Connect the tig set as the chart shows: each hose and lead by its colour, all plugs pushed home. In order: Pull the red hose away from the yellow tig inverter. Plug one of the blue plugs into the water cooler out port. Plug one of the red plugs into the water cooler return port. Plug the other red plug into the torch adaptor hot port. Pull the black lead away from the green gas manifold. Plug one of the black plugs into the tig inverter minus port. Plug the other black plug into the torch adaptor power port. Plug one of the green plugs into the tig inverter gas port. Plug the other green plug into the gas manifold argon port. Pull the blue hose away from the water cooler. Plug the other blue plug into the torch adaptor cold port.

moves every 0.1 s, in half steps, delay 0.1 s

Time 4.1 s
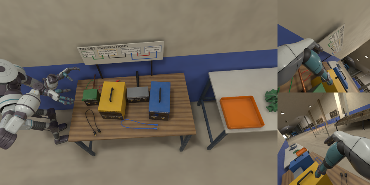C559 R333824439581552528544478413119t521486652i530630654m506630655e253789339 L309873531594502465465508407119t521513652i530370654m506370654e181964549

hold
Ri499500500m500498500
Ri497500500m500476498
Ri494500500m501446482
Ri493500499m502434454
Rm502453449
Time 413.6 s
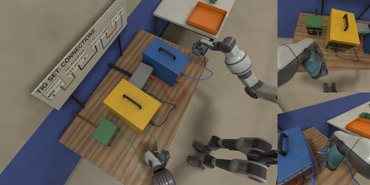C566 R613746447445581482484511598001t523542633i527571635m509556579e728762375 L535733263554575539584452475011t524464633i526419635m509446593e583693133

R481436442494506498500
R471448434496508500500
R461462428498510500500
R455478424500510500500
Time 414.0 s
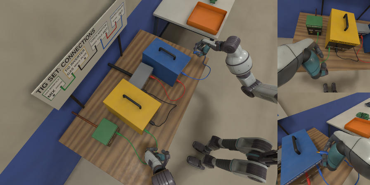C566 R608733434444581483490514599001t523542633i527571635m509556579e721761378 L535733263554575539584452475011t524464633i526419635m509446593e583693133

R451488422500512502500
R449496422500512502500
R449498422502512502500e452514476
R449500422502512502500e452512476
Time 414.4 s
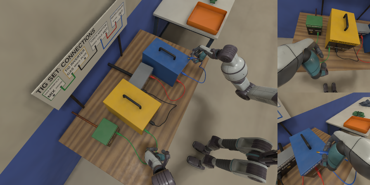C566 R598731418441580488499513599001t523542633i527571635m509556579e710764373 L535733263554575539584452475011t524464633i526419635m509446593e583693133

R449502424502512502500e446512472
R449498424502512502500e442510467
R449500422502512500500e440508465
R449500422502512500500e438506465
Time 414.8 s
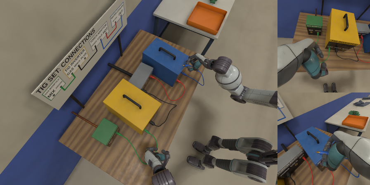C566 R587730402439579496508511599001t523542633i527571635m509556579e700767367 L535733263554575539584452475011t524464633i526419635m509446593e583693133

R449504422502514500500e440506463
R449504424500514502500e438506461
R447504426500512502500e438502457
R443516431502512500500e442502455
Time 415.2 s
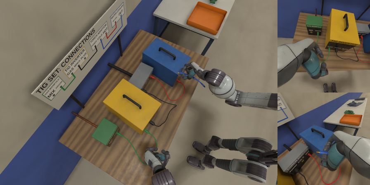C566 R577731386438579503518511598001t523542633i527571635m509556579e687768359 L535733263554575539584452475011t524464633i526419635m509446593e583693133

R441524437502514498500e444500455
R440544449500514496500e454502456
R440556467498514496500e462502460
R446568486496512496500e474502468
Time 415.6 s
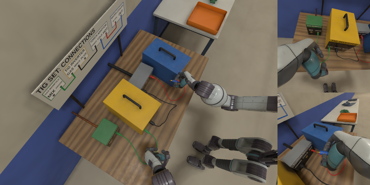C566 R564738375440579510528509596001t523542633i527571635m509556579e676769350 L535733263554575539584452475011t524464633i526419635m509446593e583693133

R454576502496510494500e484504476
R460578516496508494500e490502482
R464578524496508494500e492500488
R466578528494506494500t505520490e492498492
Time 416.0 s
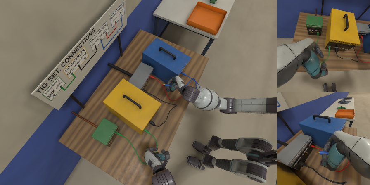C566 R554754376444582512535511593001t523542633i527571635m509556579e671769344 L535733263554575539584452475011t524464633i526419635m509446593e583693133

R468580528494506494500e490498492
R468578528496506494500e488498492
R466578528496506494500e484496494
R468576528494506496500e480494496
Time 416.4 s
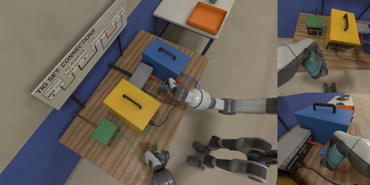C566 R547771381449586511540512591001t524542633i527571635m509556579e669769342 L535733263554575539584452475011t524464633i526419635m509446593e583693133

R470572528494506496500e480492498
R474562524496506496500e480490498
R478550520498504498500e482492498
R486534514498504498500e488494498
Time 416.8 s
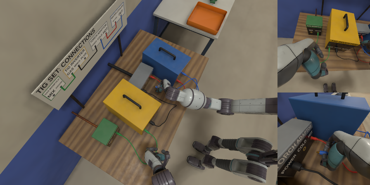C566 R541785386453588510545514588001t524542633i527571635m509556579e664767341 L535733263554575539584452475011t524464633i526419635m509446593e583693133

R492526508
R494512506
hold
hold
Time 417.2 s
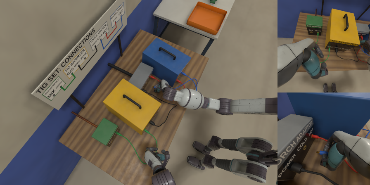C566 R539790388454588510546514588001t524542633i527571635m509556579e662766341 L535733263554575539584452475011t524464633i526419635m509446593e583693133

hold
hold
R486498506496506504500
R470496512494512510500
R464494516494512512500
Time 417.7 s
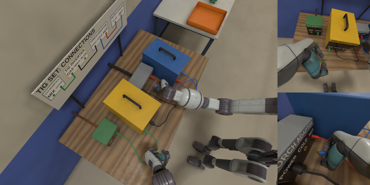C566 R537789389452587510548517586001t524542633i527571635m509556579e661766341 L535733263554575539584452475011t524464633i526419635m509446593e583693133

R468496514494512510500e476482512
R476498512494510508500e482484524
R482496510496506506500e490486524
R492500504498504504500e496494512
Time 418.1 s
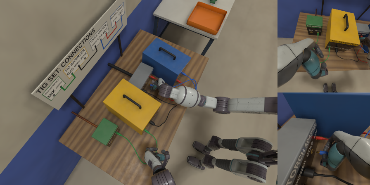C566 R531789392447584510553523581001t524542633i527571635m509556579e655762342 L535733263554575539584452475011t524464633i526419635m509446593e583693133

hold
R500500498500500500500
hold
hold
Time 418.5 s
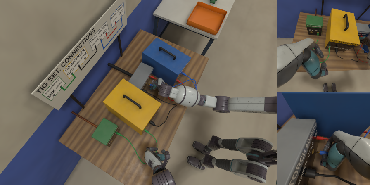C566 R530789392446584510554524581001t524542633i527571635m509556579e655761344 L535733263554575539584452475011t524464633i526419635m509446593e583693133

hold
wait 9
R498500502
R494500504
R492502506
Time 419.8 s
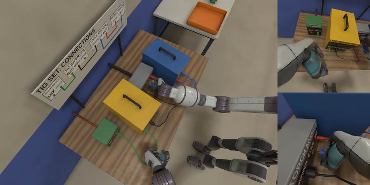C566 R530789392446584510554524581001t524542633i527571635m509556579e655761344 L535733263554575539584452475011t524464633i526419635m509446593e583693133

R490502506
R490502506
R490500506
R492500504
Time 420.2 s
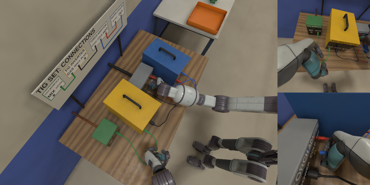C566 R528789393446584510554524581001t524542633i527571635m509556579e653760344 L535733263554575539584452475011t524464633i526419635m509446593e583693133

R490498504e496490516
R490498504e496488524
R490500508e498488524
R492502506e496492514
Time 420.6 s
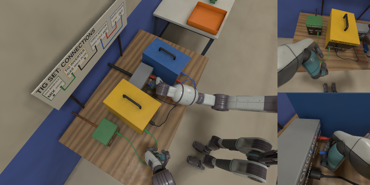C566 R526788394446584511554524581001t523542633i527571635m509556579e652758347 L535733263554575539584452475011t524464633i526419635m509446593e583693133

R490500506500500502500e494492508
R490500506
hold
hold
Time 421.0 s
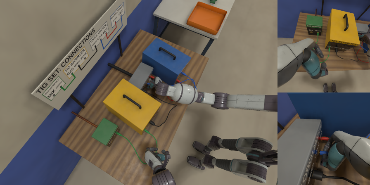C566 R524789395445583511553524581001t523542633i527571635m509556579e651757349 L535732263554575539584452475011t524464633i526419635m509446593e583693133

R500500500t507520490
hold
hold
hold
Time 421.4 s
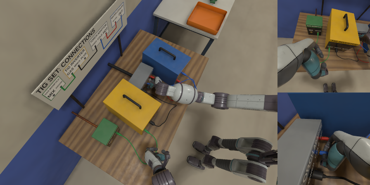C566 R524789395445583511553525581001t524542633i527571635m509556579e651757349 L535733263554575539584452475011t524464633i526419635m509446593e583693133

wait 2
R498500504
R496500504
R492500506
R490500508
R488502510
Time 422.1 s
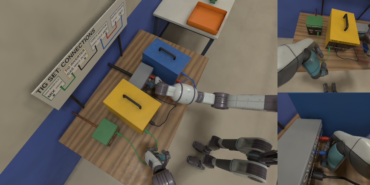C566 R524789395445583511553525581001t524542633i527571635m509556579e651756349 L535733263554575539584452475011t524464633i526419635m509446593e583693133

R486502510
R484502510
R484502510
R486500510t504520490
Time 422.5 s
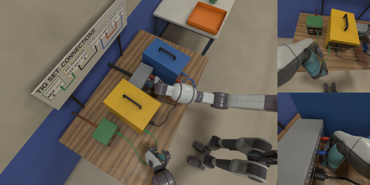C566 R523789396445583511553524581001t523542632i527571635m509556579e649755349 L535732263554575539584452475011t524464633i526419635m509446593e583693133

hold
hold
hold
R488502508
hold
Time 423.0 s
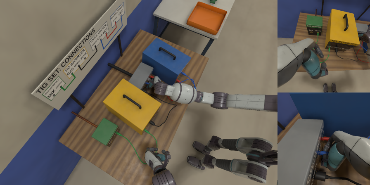C566 R522789396445583511554524581001t521542632i527571635m509556579e649755349 L535732263554575539584452475011t524464633i526419635m509446593e583693133

R492502506
R496502504
R498502502
R500502502
R504502500
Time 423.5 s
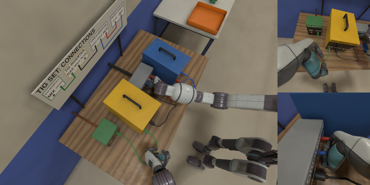C566 R523789396445583511553524581001t522542632i527571635m509556579e649756349 L535733263554575539584452475011t524464633i526419635m509446593e583693133

R504502498
hold
L500498500
R504500500
hold
R500500500
hold
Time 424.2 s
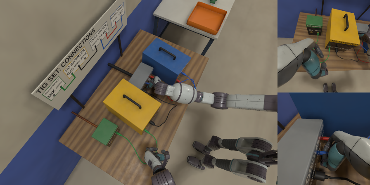C566 R523789396446583511553524581001t523542633i527571635m509556579e650756349 L535733263554574539584452475011t524464633i526419635m509446593e583693133

hold
hold
R500500500
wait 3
Rt503517492i503484491
Rt501507497i501493497
Rt500499500i500499500
Ri500501500
Rt501500500
Rt501500500i500501500
Rt501498500i500502500
Rt501494500i499507500m500499503
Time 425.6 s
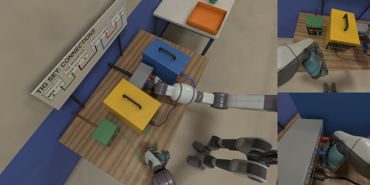C566 R523789396446583511553525581005t523539633i527573636m509556579e650756349 L535733263554575539584452475011t524464633i526419635m509446593e583693133

Rt501491501i498511499m500499507
Rt501495500i499508499m500498509
Rt501500500i500503500m500499509
Rm500500507
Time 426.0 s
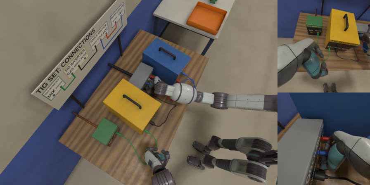C566 R523789396446583511553525581016t524532633i526583635m509553587e650756349 L535732263554575539584452475011t524464633i526419635m509446593e583693133

Rt500502500i500499500m500501504
hold
hold
R516476494m500500501
R532448488500498500500
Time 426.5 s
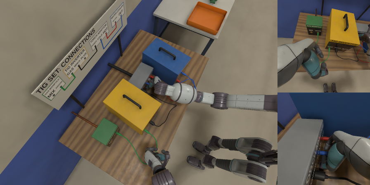C566 R523789396446583511553525581013t524534633i526582635m509554592e650756349 L535732263554575539584452475011t524464633i526419635m509446593e583693133

R540422484500490500500
R540408482498480502500e536510526
R536402482496472504500e543500556
R530404482496466504500e543490574
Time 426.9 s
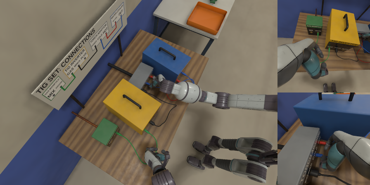C566 R530774392444583507547525584013t524535633i526582635m509554593e656759351 L535732263554574539584452475011t524464633i526419635m509446593e583693133

R528410486494462504500e539488568
R530416488492460504500e536490552
R538420490492460506500e540494544
R546426494492460506500e546496542
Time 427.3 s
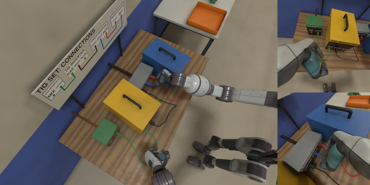C566 R537755388442581489524529593013t524535633i526582635m509554593e664757364 L535732263554574539584452475011t524464633i526419635m509446593e583693133

R558434503492460508500e554498544
R568440509490462508500e564500545
R584452515488462508500
R592454519488462508500
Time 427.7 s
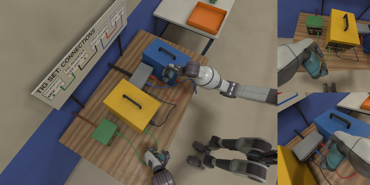C566 R548741387444577469496534594013t524535633i526582635m509554593e675757373 L535733263554574539584452475011t524464633i526419635m509446593e583693133

R600460523486462508500
R602460525486462508500
R602460525484464508500
R598460525484466508500
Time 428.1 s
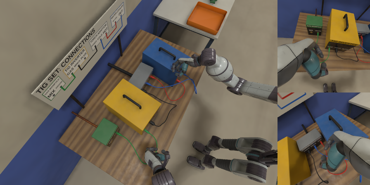C566 R566733390449571451473540587013t524535633i526582635m509554593e692757380 L535732263554574539584452475011t524464633i526419635m509446593e583693133

R588460523482468508500
R576462523484472506500e558478537
R558468519486478504500e560466547
R544474514488482502500e544472534
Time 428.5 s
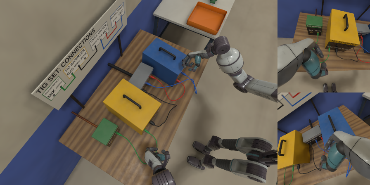C566 R587724394460561432450547572013t524535633i526582635m509554593e706755386 L535732263554574539584452475011t524464633i526419635m509446593e583693133

R526484508492490502500e520486514
hold
hold
hold
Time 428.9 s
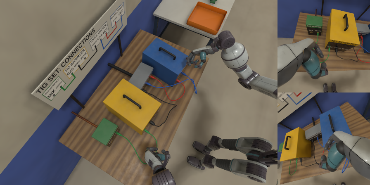C566 R594720396464557426444550566013t524535633i526582635m509554593e712751390 L535733263554575539584452475011t524464633i526419635m509446593e583693133

hold
hold
hold
hold
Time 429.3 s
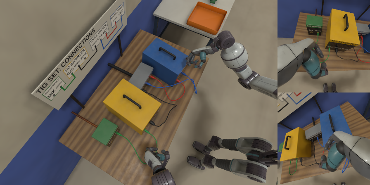C566 R594720395464557426444550565013t524535633i526582635m509554593e712751390 L535733263554575539584452475011t524464633i526419635m509446593e583693133

hold
hold
hold
hold
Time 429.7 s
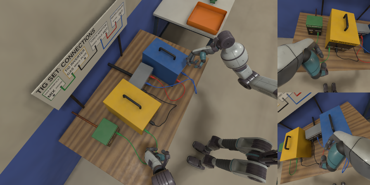C566 R594720395465557426444551565013t524535633i526582635m509554593e712751390 L535733263554575539584452475011t524464633i526419635m509446593e583693133

hold
hold
hold
hold
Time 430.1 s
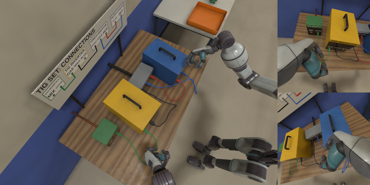C566 R594720396464557426444551565013t524535633i526582635m509554593e712751390 L535732263554575539584452475011t524464633i526419635m509446593e583693133

done
